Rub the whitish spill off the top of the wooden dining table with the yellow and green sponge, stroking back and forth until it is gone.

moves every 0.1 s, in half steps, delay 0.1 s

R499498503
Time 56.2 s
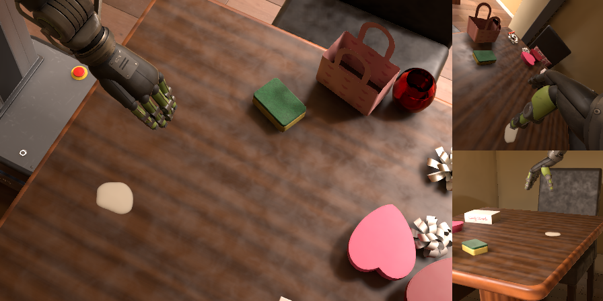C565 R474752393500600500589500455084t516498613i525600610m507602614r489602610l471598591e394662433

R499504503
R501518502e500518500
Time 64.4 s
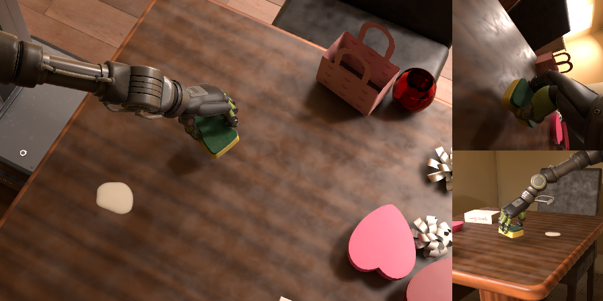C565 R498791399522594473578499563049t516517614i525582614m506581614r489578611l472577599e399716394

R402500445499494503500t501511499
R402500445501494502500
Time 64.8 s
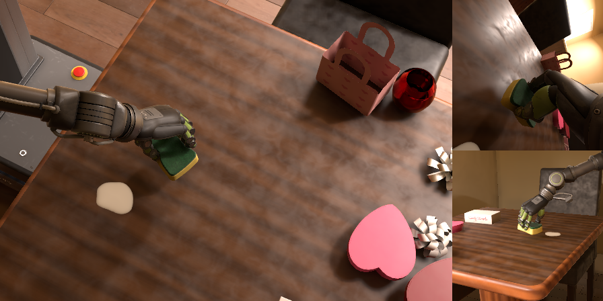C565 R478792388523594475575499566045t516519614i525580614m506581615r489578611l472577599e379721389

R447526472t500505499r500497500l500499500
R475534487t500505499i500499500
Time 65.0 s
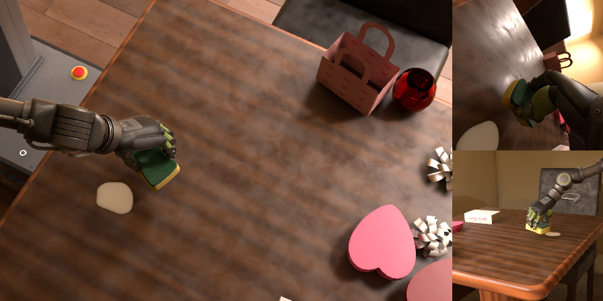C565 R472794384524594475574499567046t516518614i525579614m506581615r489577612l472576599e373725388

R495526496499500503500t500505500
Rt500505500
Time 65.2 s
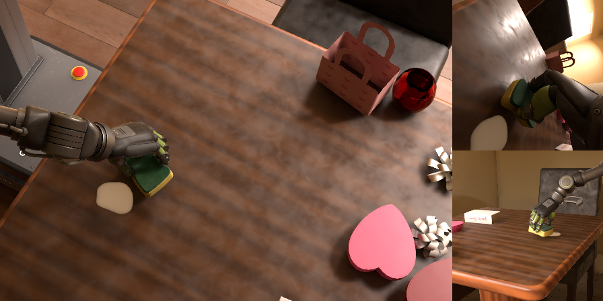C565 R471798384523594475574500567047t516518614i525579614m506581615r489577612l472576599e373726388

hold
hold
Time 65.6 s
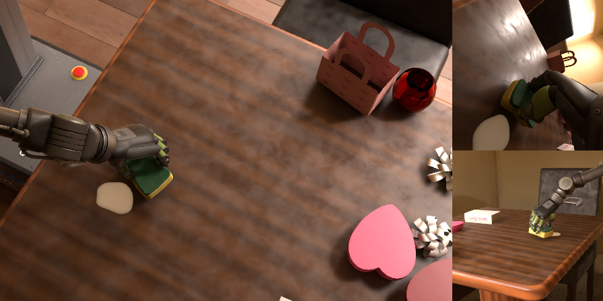C565 R471798384523594475574500567048t516516614i525579614m506581615r489576612l472576599e374726388

R499526503
R497516499i499500500
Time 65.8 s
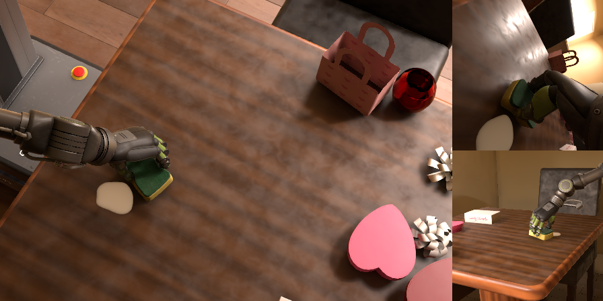C565 R471801384523594475574500567048t516516614i525579614m506581615r489576612l472576599e375726388

R485508491t501506500
R468506475
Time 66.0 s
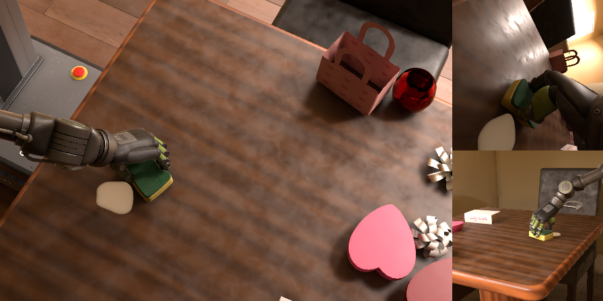C565 R471802383523594475574500567048t515516614i524581614m506581615r489577612l472576599e374727387

R443504451i501499500
R422504431i501498500
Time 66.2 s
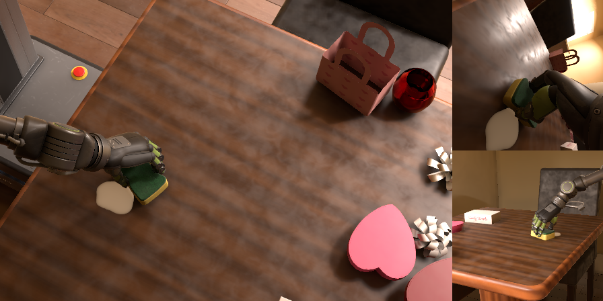C565 R466802379523594475574500567048t516517614i524582614m506581615r489577612l472576599e369729388

R412504423
R413504425
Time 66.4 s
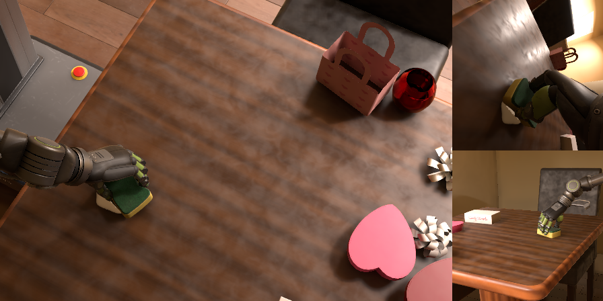C565 R457802371524594475574499567048t516517614i525581614m506581615r489577612l472576599e362734389

R431504442
R454504460
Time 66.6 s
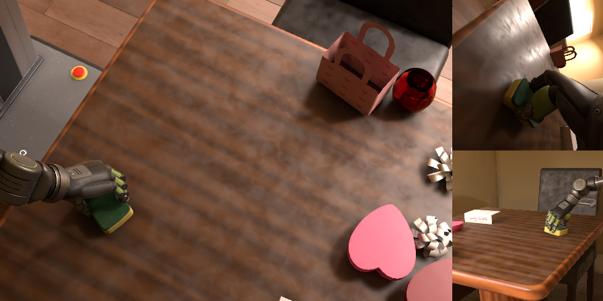C565 R450802364524594475574499567048t516517614i525580614m506581615r489577612l472576599e357739390

R488504491
R519504519
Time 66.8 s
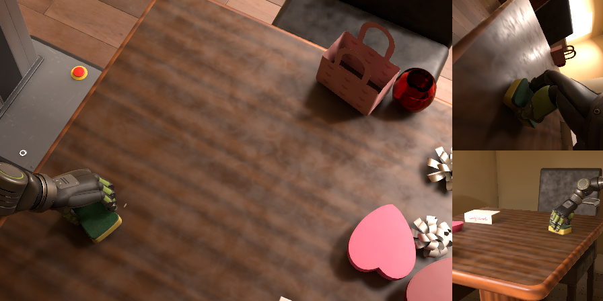C565 R448802363524594475574499567048t516517614i525580614m506581615r489577612l472576599e356740390

R551502548
R575502571
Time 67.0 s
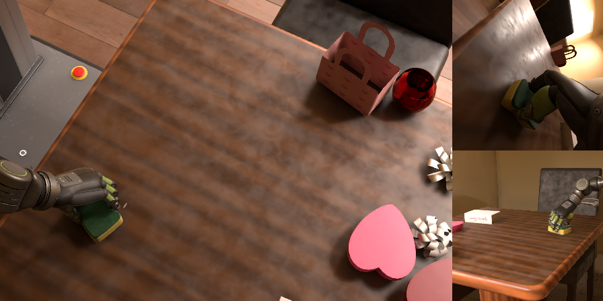C565 R452802366523594475575500567048t516515614i525578614m506580615r489576612l472576599e358737389

R587502583
R585502579
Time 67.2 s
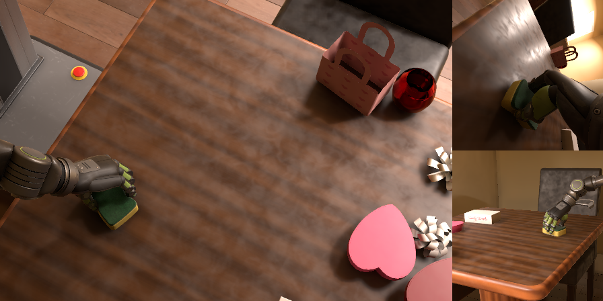C565 R461802374522594474575500567049t516515614i525578614m506580615r489576612l472576599e365731388

R566500565
R544500544
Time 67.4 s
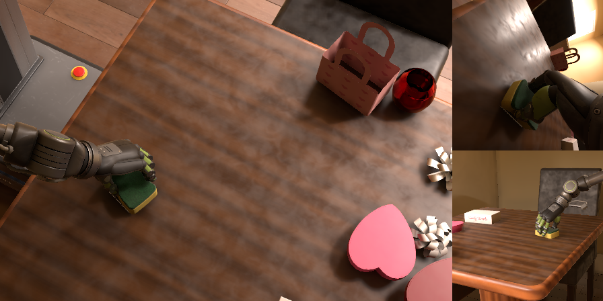C565 R468802381522594474574501567049t516515614i525578614m506580615r489576612l472576599e372727388

R510500513
R478500483
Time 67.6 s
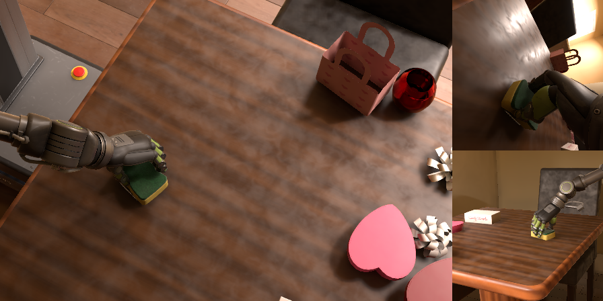C565 R470802383522594474574501567049t516515614i525578614m506580615r489576612l472576599e374726388

R445502454e442538501
R421502434
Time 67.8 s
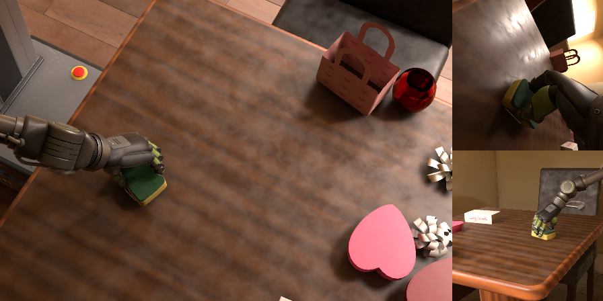C565 R466802379523594475574500567048t516516614i525579614m506580615r489577612l472576599e369729388

R409502422
R413502425
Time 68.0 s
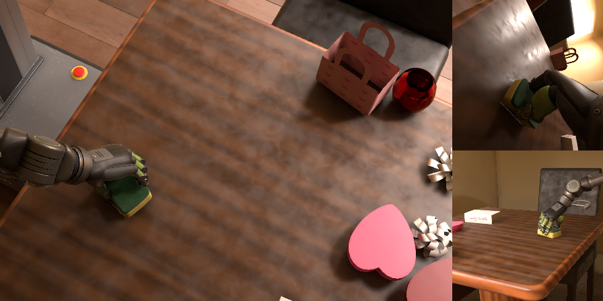C565 R457802372523594475574499567048t516516614i525579614m506581615r489577612l472576599e361735389

R430504440
R454504460
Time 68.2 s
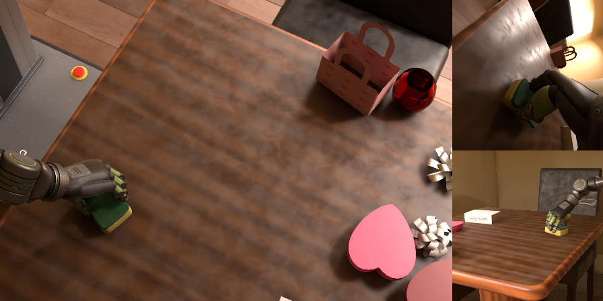C565 R449802365524594475574499567048t516516614i525579614m506581615r489577612l472576599e356739390

R488502491
R519502519
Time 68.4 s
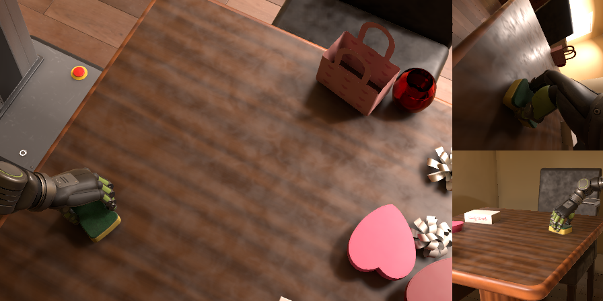C565 R447802363524594475574499567048t516516614i525579614m506580615r489577612l472576599e355741391

R551502548
R576502568
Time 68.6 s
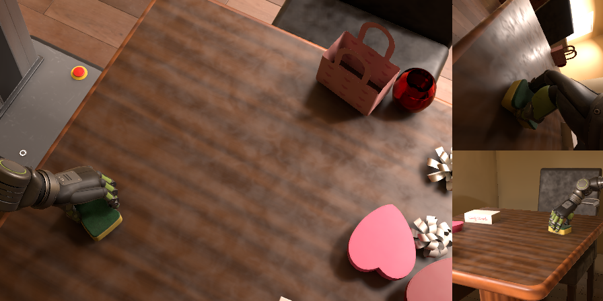C565 R452802367523594475575500567049t516515614i525578614m506580615r489576612l472576599e358738390

R586500578
R584502577
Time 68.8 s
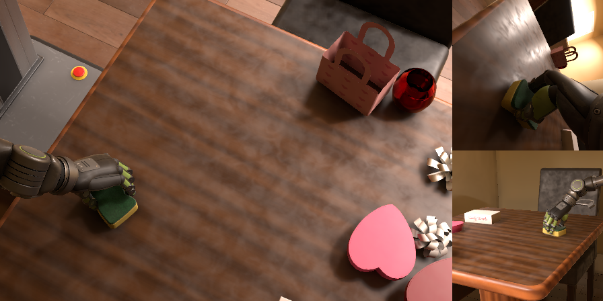C565 R460802375522594474575500567049t516515614i525578614m506580615r489576612l472576599e365731388

R567502562
R546496544
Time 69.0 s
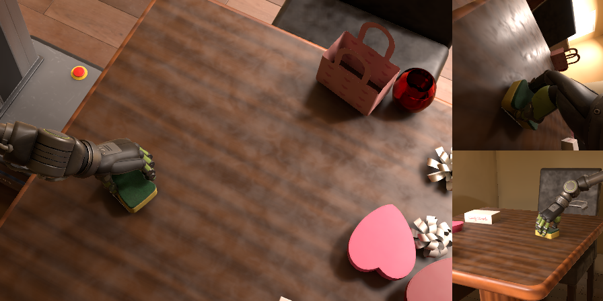C565 R468802381522594474575501567049t516515614i525578614m506580615r489576612l472576599e372727388

R529476527
R519454516
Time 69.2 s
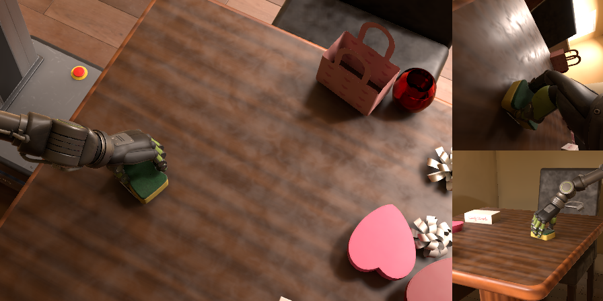C565 R471801385522594475574501567049t516515614i525579614m506580615r489576612l472576599e375725388

R529444517
R538446523
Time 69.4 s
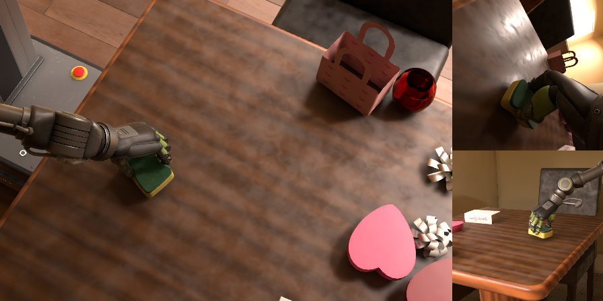C565 R473795386523594475574500567048t516515614i525579614m506580615r489576612l472576599e376723388

R531466519
hold
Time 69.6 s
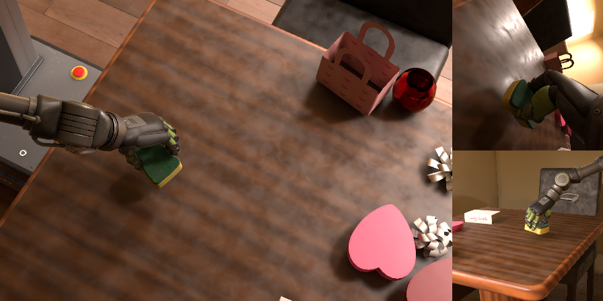C565 R477791388523594475574500567048t516515614i525579614m506580615r489576612l472576599e379720389

hold
hold
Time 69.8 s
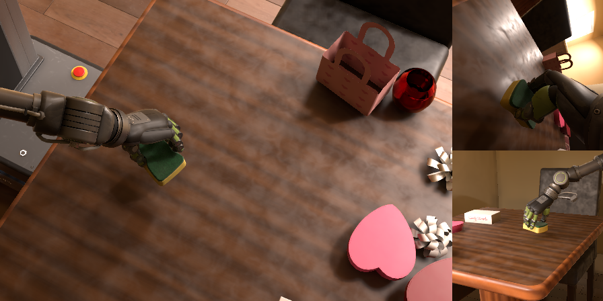C565 R477791388523594475574500567048t516515614i525579614m506580615r489576612l472576599e379720389

hold
R519498512
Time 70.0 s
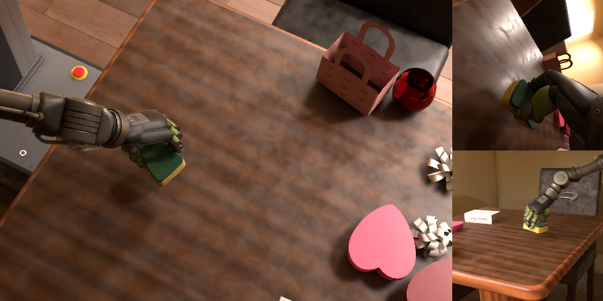C565 R477791388523594475574500567048t516515614i525579614m506580615r489576612l472576599e379720389

R541498524500502500500
R569498539500504500500
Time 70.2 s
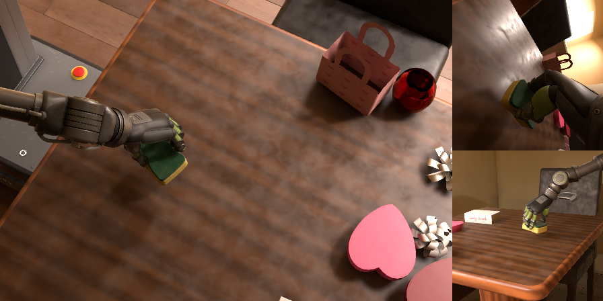C565 R481791390523594475575500566048t516515614i525579614m506580615r489576612l472576599e383719390

R586498550498504501500
R598498559499504498500
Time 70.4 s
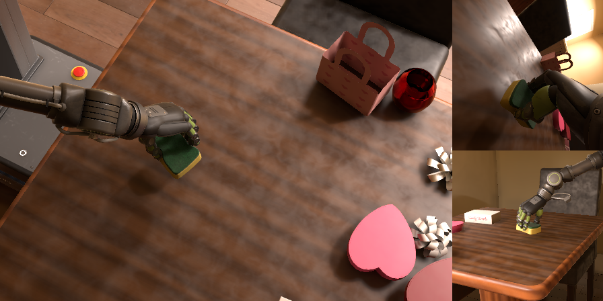C565 R489791394522594474576500565048t516515614i525579614m506580615r489576612l472576599e392717392

R604498560499506498500
R605498562499506498500
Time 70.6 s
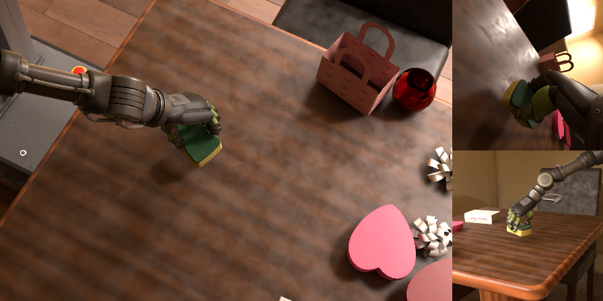C565 R500791400521594474577500564048t516515614i525579614m506580615r489576612l472576599e402716396

R606496561499506498500
R605496562499506498500
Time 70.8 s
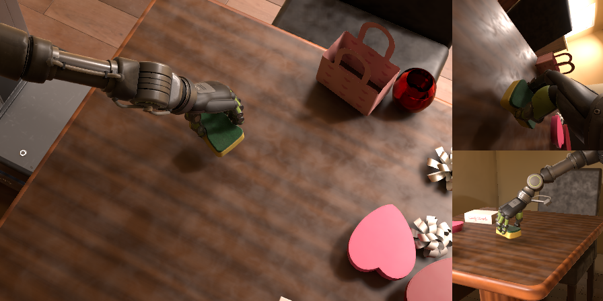C565 R511791407521594473578500562048t516515614i525579614m506580615r489576612l472576599e412717401

R604498560499506498500
R604500560
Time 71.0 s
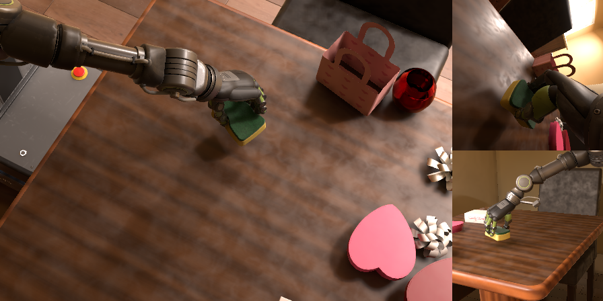C565 R521791413520594473579501561048t516515614i525579614m506580615r489576612l472576599e422720408

R596506556499504498500
R570524544499504498500
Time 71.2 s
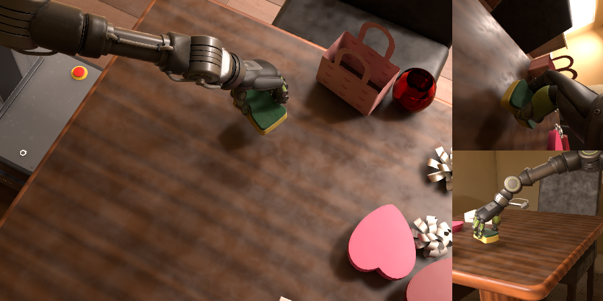C565 R531792419520594473580501560048t516515614i525579614m506580615r489576612l472576599e430726417

R540540527
R517542508
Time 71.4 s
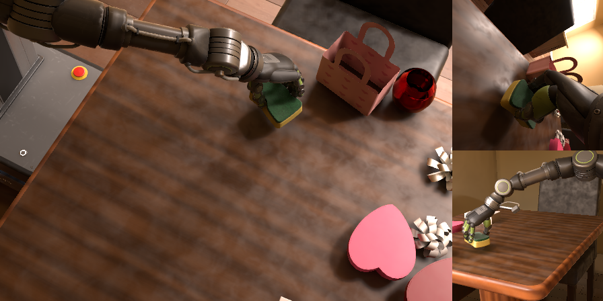C565 R536796422519594473581501559048t516515614i525579614m506580615r489576612l472576599e434732422

R506534501
R502520499
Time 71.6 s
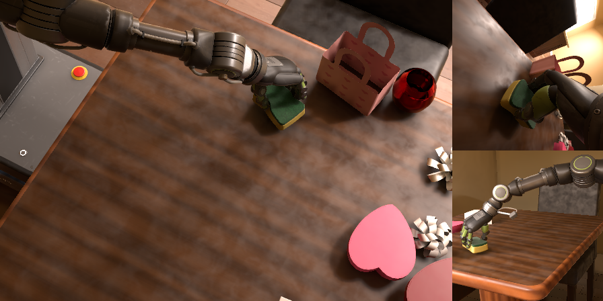C565 R537800422520594472581500559048t516515614i525579614m506580615r489576612l472576599e435736424

hold
hold
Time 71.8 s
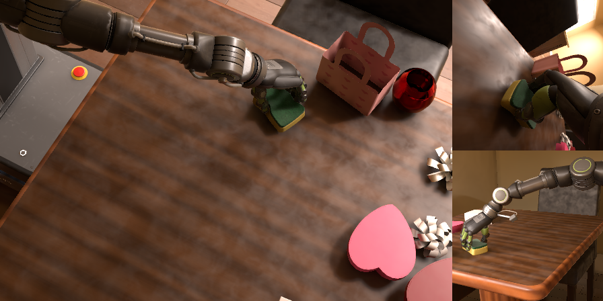C565 R537801422520594472581500559048t516515614i525579614m506580615r489576612l472576599e435737424

hold
hold
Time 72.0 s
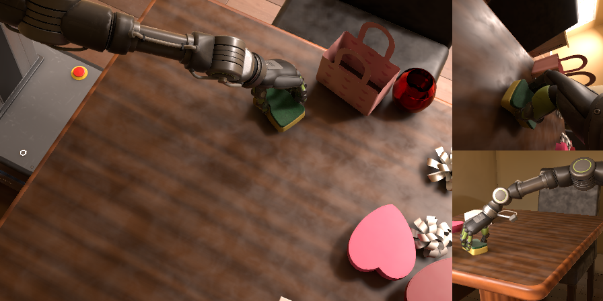C565 R537801422520594472581500559048t516515614i525579614m506580615r489576612l472576599e435737424

hold
Rt500505499i500503500m500501500r500500501l500501500
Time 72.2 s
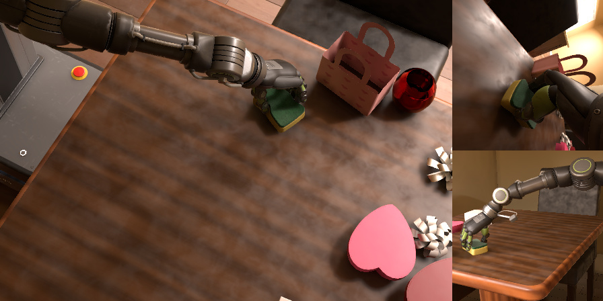C565 R537801422520594472581500559048t516515614i525579614m506580615r489576612l472576599e435737424

Rt500497500i500509499m500508500r500509502l500508498
Rt500489499i500516497m500516500r500518500l500517495
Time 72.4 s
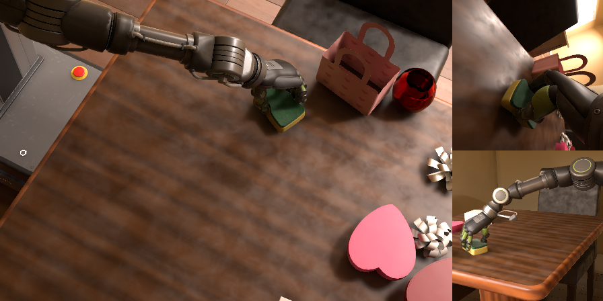C565 R537801422520594472581500559052t516514614i525582614m506583615r489579613l472578598e435737424

R498498501t500487500i500516497m500517500r500519498
Rt500488499i500514496r500513498
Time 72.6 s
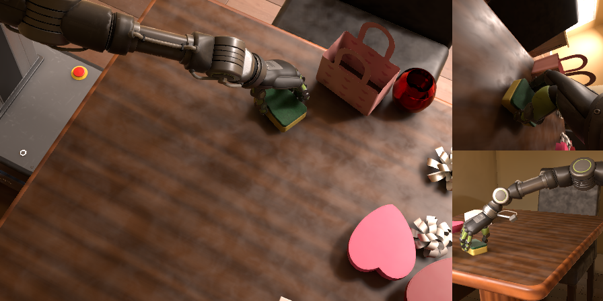C565 R537801422520594472581500559070t516507614i525591612m506594615r489592612l472590595e435737424

Rt500493500i500508498r500506499l500506497
Rt500498500
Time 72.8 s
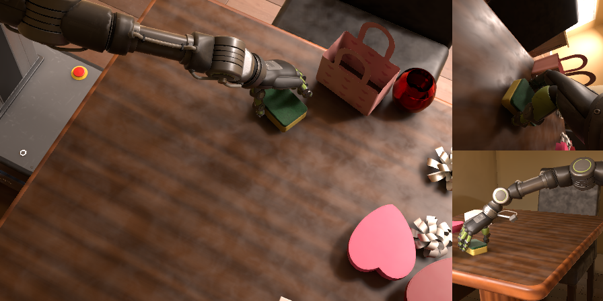C565 R537801422520594472581500559081t516500613i525596611m506599615r489599611l472592594e435737424

Rr500501500
R496488505
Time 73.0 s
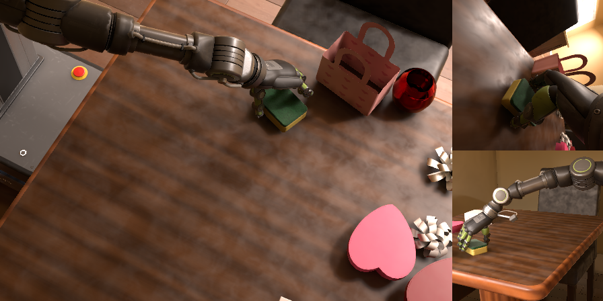C565 R537801422520594472581500559083t516500614i525598610m506599615r489599611l471595593e435737424

R492468510
R487442517
